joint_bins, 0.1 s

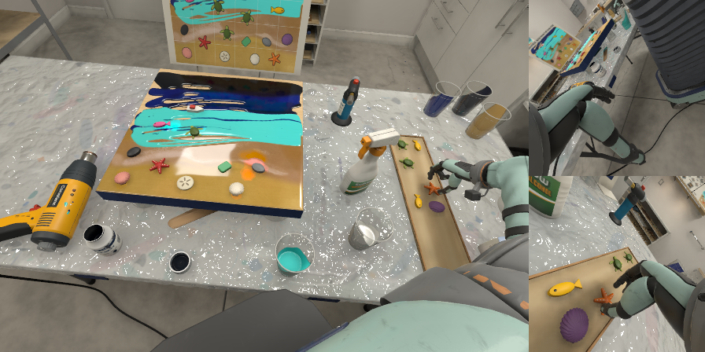R joints -16 36 47 89 83 -79 -11, 249 -646 36, 0 0 -100, 98 -20 0, 21, tips 13 16 104, 13 62 105, 5 36 63. L joints -21 68 22 90 140 -99 -53, 270 517 101, -7 -3 -100, -41 91 0, 81, tips 13 16 100, 18 -95 101, 3 -95 102. Torso joints 255. Base. Head -25 50. Camera 117 -32 609, 49 -27 -83, -42 -91 5

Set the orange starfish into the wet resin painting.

128 127 128 127 127 129 126 67 128 128 128 128 128 128 128 128 128 128 128 128 128 128 128 128 255 128 128 128 128 128 128 128 128 128 128 128 128 128 128 128
